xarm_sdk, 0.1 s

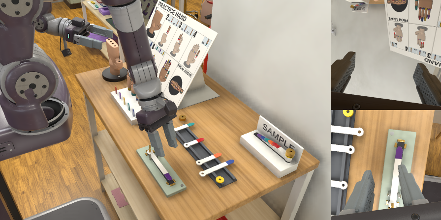R 344 -261 83, 11 -36 -93, -95 -30 0, 40. L 341 184 227, 74 -65 -18, 65 76 -3, 94. Base. Camera 44 -811 668, 38 71 -59, 88 -47 0
right.set_servo_cartesian([344.1, -261.2, 82.6, 179.8, -22.0, -72.4])
right.set_gripper_position(362)
left.set_servo_cartesian([341.4, 184.1, 227.2, -169.4, 79.3, 149.7])
left.set_gripper_position(850)
base.move(0.0, 0.0, 0.0)

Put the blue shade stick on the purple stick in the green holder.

right.set_servo_cartesian([358.7, -271.0, 87.0, 179.8, -21.9, -62.9])
left.set_servo_cartesian([341.5, 184.0, 227.2, -170.0, 79.3, 149.3])
base.move(-0.1, 0.0, 0.0)
